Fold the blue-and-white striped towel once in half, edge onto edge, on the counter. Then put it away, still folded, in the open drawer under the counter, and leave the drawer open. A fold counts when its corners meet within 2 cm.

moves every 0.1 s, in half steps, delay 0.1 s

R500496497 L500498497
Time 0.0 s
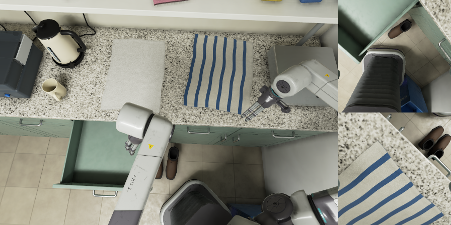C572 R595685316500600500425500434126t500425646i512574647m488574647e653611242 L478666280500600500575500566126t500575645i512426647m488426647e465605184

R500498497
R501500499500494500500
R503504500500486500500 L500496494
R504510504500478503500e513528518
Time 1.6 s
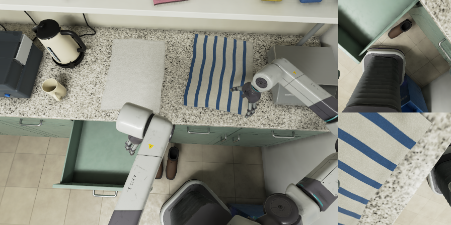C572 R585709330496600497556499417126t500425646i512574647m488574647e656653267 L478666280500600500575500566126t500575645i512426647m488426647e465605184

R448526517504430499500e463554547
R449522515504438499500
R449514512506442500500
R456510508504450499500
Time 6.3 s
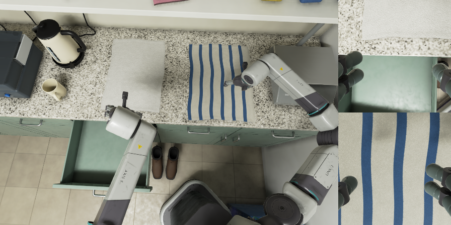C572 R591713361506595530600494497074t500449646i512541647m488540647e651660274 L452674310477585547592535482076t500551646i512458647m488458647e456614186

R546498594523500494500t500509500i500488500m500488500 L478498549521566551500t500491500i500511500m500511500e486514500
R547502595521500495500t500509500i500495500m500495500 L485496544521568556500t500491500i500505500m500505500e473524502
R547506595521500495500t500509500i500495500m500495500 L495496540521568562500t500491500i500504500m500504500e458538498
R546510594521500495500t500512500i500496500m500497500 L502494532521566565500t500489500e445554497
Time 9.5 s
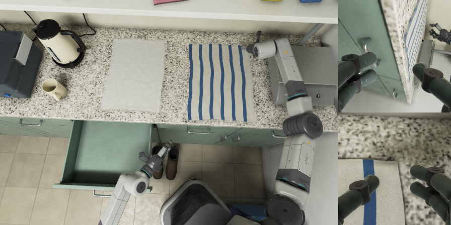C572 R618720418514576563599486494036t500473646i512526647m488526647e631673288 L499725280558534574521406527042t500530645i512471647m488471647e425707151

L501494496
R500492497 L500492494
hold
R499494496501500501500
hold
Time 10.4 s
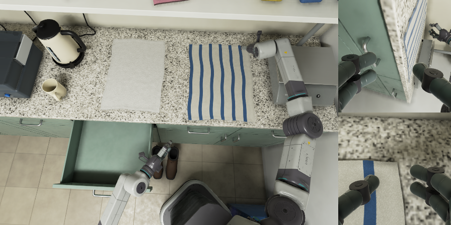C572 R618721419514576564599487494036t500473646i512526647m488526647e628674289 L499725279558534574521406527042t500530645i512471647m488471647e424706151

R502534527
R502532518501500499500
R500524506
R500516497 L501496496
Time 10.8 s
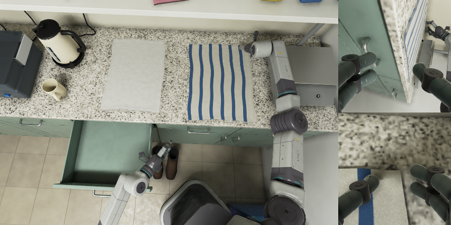C572 R619729425514576563599487494036t500473646i512526647m488526647e618676293 L499725279558534574521406527042t500530645i512471647m488471647e424706151

hold
Rt500499500
hold
hold
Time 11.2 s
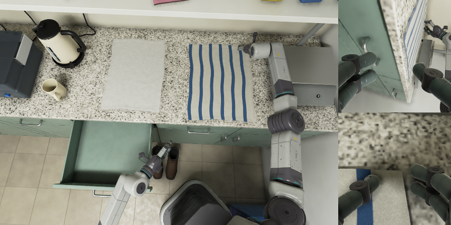C572 R619730425514575564599487494035t500474645i512526647m488526647e617676293 L499725279558534574521406527042t500530645i512471647m488471647e424706151

R499500496499500496500t500505500i500494500m500494500
R496500496
R496500496500500494500
R497500494498500493500t500504501i500494500m500494500
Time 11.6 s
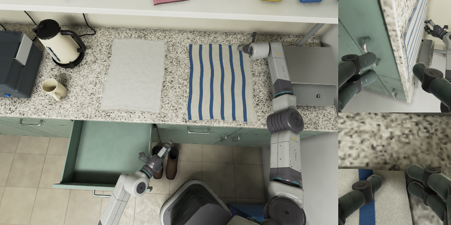C572 R618730425515575564599485494027t500478645i512521647m488522647e617676294 L499725279558534574521406527042t500530645i512471647m488471647e424706151

R494500494498500493500t500504501i500494500m500494500
R494500494498500493500t500504501i500494500m500494500
R497500494500500492500t500505500i500494500m500494500
R497500494500502492500t500505500i500494500m500494500
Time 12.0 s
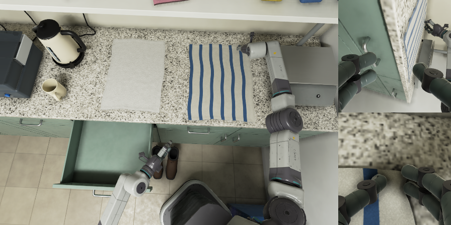C572 R616730425519575564598480495015t500483646i512515647m488516647e615676294 L499725279558534574521406527042t500530645i512471647m488471647e424706151

R499500496498502493500t500505500i500494500m500494500
R497502494t500505500i500494500m500493499
R496502496t500505500i500494500m500493499
R497502494500500500500t500505500i500494500m500492499
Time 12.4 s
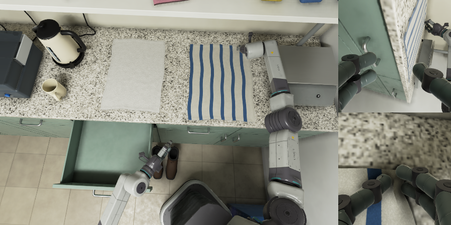C572 R616730425522574563597477494006t500488646i512509647m488514648e614675294 L499725279558534574521406527042t500530645i512471647m488471647e424706151

Rt500505500i500494500m500492499
Rt500505500i500494499m500490498
Rt500506500m500490498
Rt500506500m500489498
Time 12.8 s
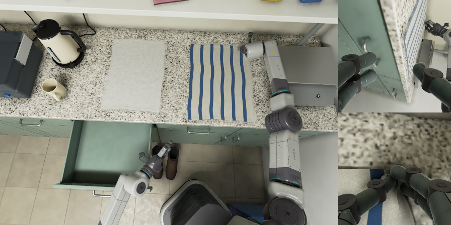C572 R616730425522574563597477494000t500493646i512503647m488513649e615675294 L499725279558534574521406527042t500530645i512471647m488471647e424706151

hold
Rm500488497
R497502494m500487497
R495486485t500511494i500492496m500486494
R495466470t500520489i500485493m500479490
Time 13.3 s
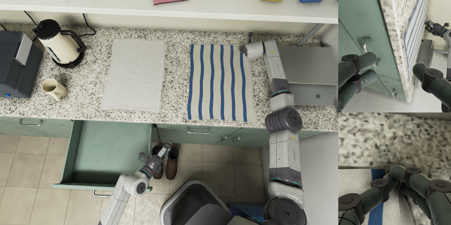C572 R616730424522574563597477494000t500495647i512503647m488511650e617676294 L499725279558534574521406527042t500530645i512471647m488471647e424706151

R501450453497496503500t500523486i500482491m500478489
R499444438493490504500t500525485i500482490m500476488
R497442422487482507500t500525484i500482490
R497442411482476507500m500476488
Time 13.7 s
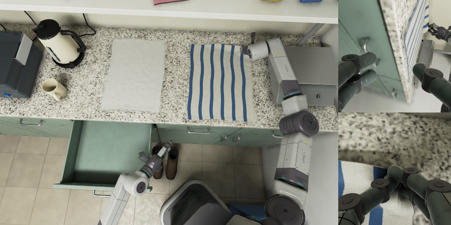C572 R615720414517577562598478500000t500497646i512500646m488510649e635671286 L499725279558534574521406527042t500530645i512471647m488471647e424706151

R497444405480474506500
R495448404477470503500
R497458414474460495500
R498464421473452485500
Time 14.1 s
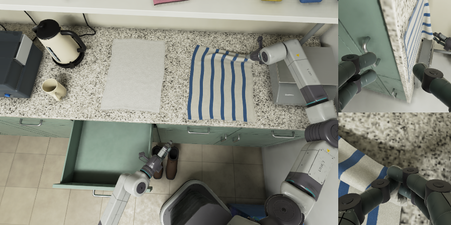C572 R614710394503586552595482524000t500497646i512500646m488510649e649662276 L499725279558534574521406527042t500530645i512471647m488471647e424706151

R497468422471448481500
R496472421470446479500
R497478419471446481500
R497484414473444482500
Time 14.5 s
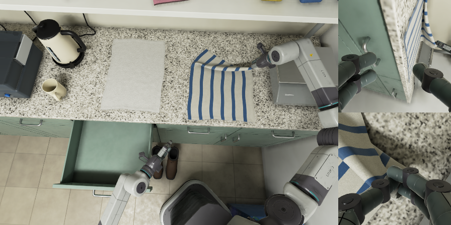C572 R613704377500594533575478562000t500497646i512500646m488509648e653658271 L499725279558534574521406527042t500530645i512471647m488471647e424706151

R497490414474442486500t500524485
R497494414476440491500
R497500414479440493500
R495506412480438495500e519482471
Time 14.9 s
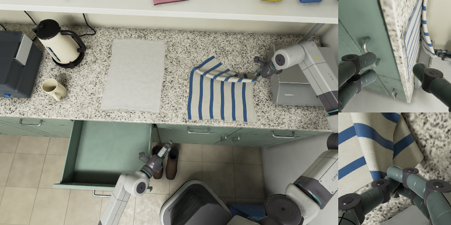C572 R612703361499598518544484588000t500497646i512500646m488509648e657654267 L499725279558534574521406527042t500530645i512471647m488471647e424706151

R494512417480440495500e514492480
R493518424480444495500
R494526431486456497500
R496536432493468499500t500522487i500485492m500480490
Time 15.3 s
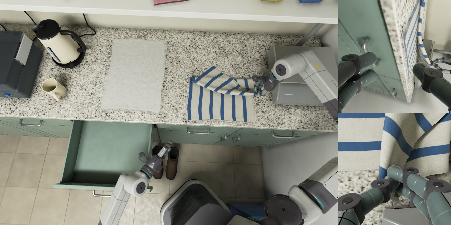C572 R611708341500600502497498600000t500497646i512500646m488508648e662649259 L499725279558534574521406527042t500530645i512471647m488471647e425706151

R494544434497474500500t500520489i500487493m500482491
R493550441500476500500t500514493i500492496m500486494
R495550451500480500500t500512494i500493496m500488495
R496546460499484501500i500492496
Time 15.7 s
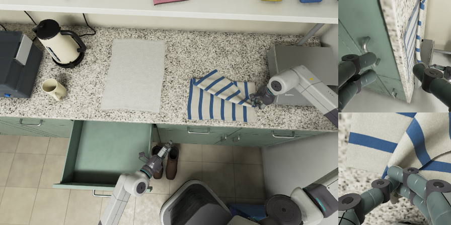C572 R610718328500600500477500597000t500497646i512501647m488508648e665645252 L499725279558534574521406527042t500530645i512471647m488471647e425706151

R497538477499490501500
R500528489
R500514494
hold
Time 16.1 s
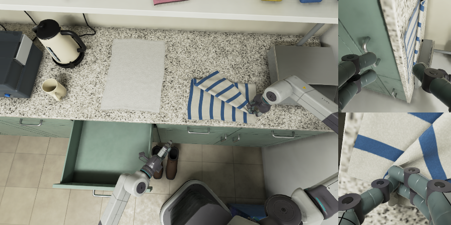C572 R609726324500600500471500596000t500497646i512501647m488508648e665644251 L499725279558534574521406527042t500530645i512471647m488471647e425706151

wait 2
Rt500510495i500494497m500490495
Rt500497498i500505499m500500497
Rt500484499i500511499m500511498
Rt500479500i500517500m500514499
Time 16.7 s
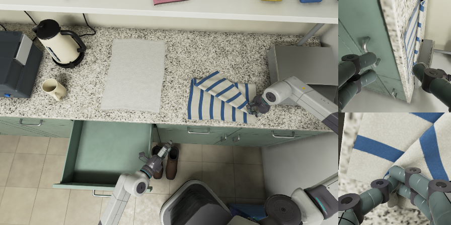C572 R609727324500600500471500596000t500496645i512503646m488509647e665644251 L499725279558534574521406527042t500530645i512471647m488471647e425706151

Rt500481501i500514501m500515500
Rt500488500i500514501m500513500
Rt500496500m500510500
Ri500505500m500507500
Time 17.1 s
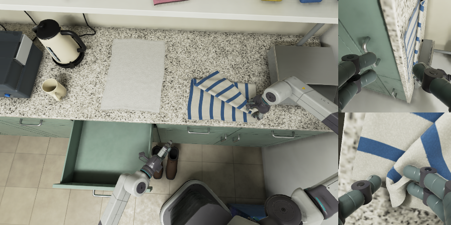C572 R609727324500600500471500596029t500475645i512519646m488524646e665644251 L499725279558534574521406527042t500530645i512471647m488471647e425706151

Rt500501500
Rm500498500
Rm500495500
hold
R500484497
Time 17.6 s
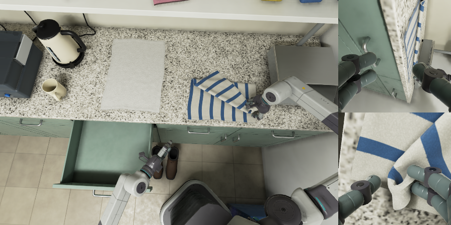C572 R609727324500600500471500596032t500475645i512522646m488527646e665644251 L499725279558534574521406527042t500530645i512471647m488471647e425706151

R500462497
R497448500500504500500
R493444507500508500500
R486450520500530500500e492516523
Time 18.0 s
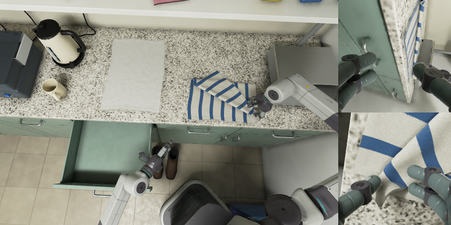C572 R609719324499600500473500596031t500476645i512523646m488523646e665643251 L499725279558534574521406527042t500530645i512471647m488471647e425706151

R477464533500564500500e485524538
R470476543501588499500e477528550
R466482550501598499500
R463484553500600500500
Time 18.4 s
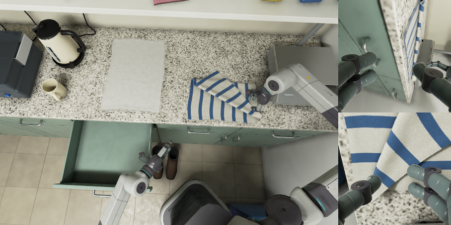C572 R603712333500600500524500597031t500476645i512523646m488523646e661649260 L499725279558534574521406527042t500530645i512471647m488471647e424707151

R463484553500600500500
R463486553501602499500
R464490552501598499500
R464492552501598499500
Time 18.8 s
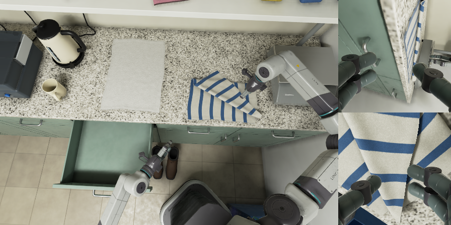C572 R595710345500600500585500553031t500476645i512523646m488523646e652659273 L499725279558534574521406527042t500530645i512471647m488471647e424706151

R464494552501600499500
R464498552503600500500
R463502553503600500500e436534547
R464504552501598499500e432526545
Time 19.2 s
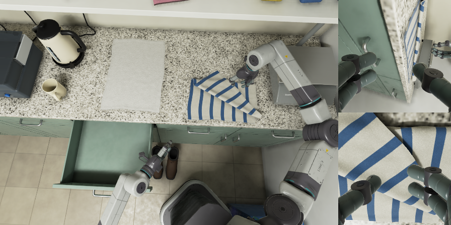C572 R588710356500600500599500489031t500476645i512523646m488523646e643667281 L499725279558534574521406527042t500530645i512471647m488471647e424706151

R461508552500600497500
R463518553497600497500
R463520553497598497500
R464522552497596497500
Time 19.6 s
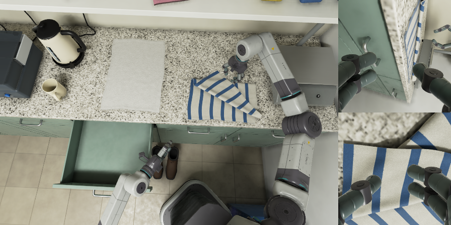C572 R580713369500600498564498423031t500476645i512523646m488523646e627672290 L499725279558534574521406527042t500530645i512471647m488471647e424706151

R464524552497596497500
R468522544497586497500
R478516532499562496500
R488508519500538497500
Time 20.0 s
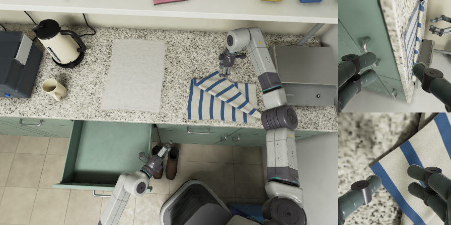C572 R572719381499600493494493400030t500476645i512523646m488523646e604671297 L499725279558534574521406527042t500530645i512471647m488471647e424706151

R496500504501516499500
hold
hold
hold
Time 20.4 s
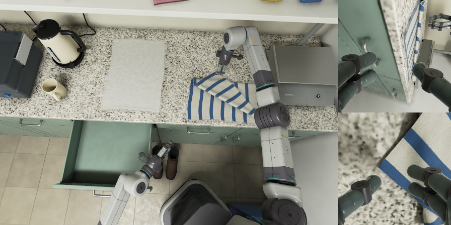C572 R571720383499600493482493402030t500476645i512523646m488523646e602670298 L499725279558534574521406527042t500530645i512471647m488471647e424706151

hold
hold
R501498496
hold
hold
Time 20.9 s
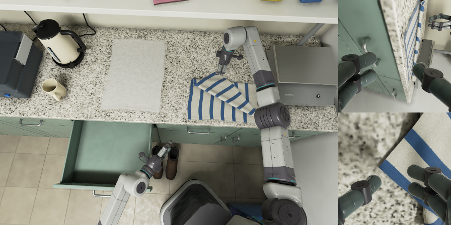C572 R571720383499600493482493402030t500476645i512523646m488523646e602670298 L499725279558534574521406527042t500530645i512471647m488471647e424706151

hold
R501514499501502501500
R503532503
R503536503501502501500
R501530501
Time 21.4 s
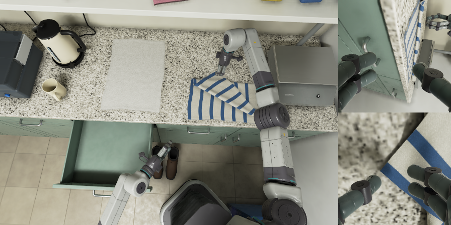C572 R571724384499600494481493402030t500476645i512523646m488523646e601672298 L499725279558534574521406527042t500530645i512471647m488471647e424706151

R501524499
R501518496
R501508493
R500500494
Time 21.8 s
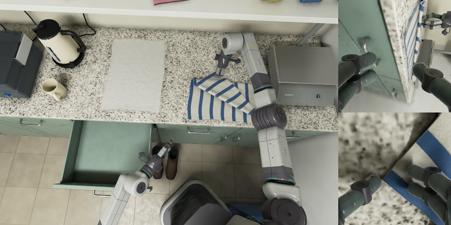C572 R571731385498600494481494402030t500476645i512523646m488523646e600674298 L499725279558534574521406527042t500530645i512471647m488471647e424706151

hold
Rm500500501
Rt500502501i500498501m500498501
Rt500504500i500496500m500496500
Ri500495500m500495500
